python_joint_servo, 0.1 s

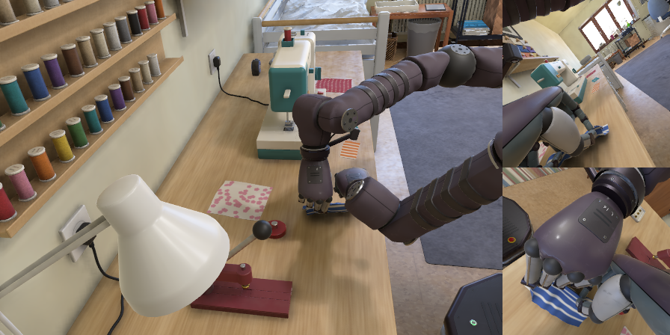R joints -6 82 55 47 -64 78 -51, 704 57 47, 6 -42 -91, -13 90 -42, 0, tips 16 34 139, 15 49 140, 7 37 66, -9 36 58, -23 36 52. L joints 18 49 10 101 -126 -45 41, 620 45 45, 6 -42 -91, -13 90 -42, 0, tips 16 -35 139, 15 -49 139, 7 -38 65, -10 -36 58, -23 -35 52. Torso joints 461. Camera 677 841 674, 20 -81 -55, -98 -19 -8
right.servo_j([-0.102, 1.432, 0.957, 0.826, -1.110, 1.363, -0.893])
right.gripper.move(0.000)
right.move_thumb(0.016, 0.034, 0.139)
right.move_index(0.015, 0.049, 0.140)
right.move_middle(0.007, 0.037, 0.066)
right.move_ring(-0.009, 0.036, 0.058)
right.move_little(-0.023, 0.036, 0.052)
left.servo_j([0.311, 0.863, 0.170, 1.759, -2.205, -0.786, 0.718])
left.gripper.move(0.000)
left.move_thumb(0.016, -0.035, 0.139)
left.move_index(0.015, -0.049, 0.139)
left.move_middle(0.007, -0.038, 0.065)
left.move_ring(-0.010, -0.036, 0.058)
left.move_little(-0.023, -0.035, 0.052)
torso.move(0.461)

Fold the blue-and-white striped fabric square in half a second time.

right.servo_j([-0.127, 1.450, 0.947, 0.828, -1.112, 1.343, -0.866])
right.move_thumb(0.016, 0.042, 0.137)
right.move_index(0.016, 0.041, 0.137)
right.move_ring(-0.009, 0.036, 0.059)
right.move_little(-0.023, 0.035, 0.053)
left.servo_j([0.344, 0.855, 0.157, 1.775, -2.213, -0.807, 0.689])
left.move_thumb(0.016, -0.042, 0.137)
left.move_index(0.017, -0.042, 0.136)
left.move_middle(0.007, -0.037, 0.066)
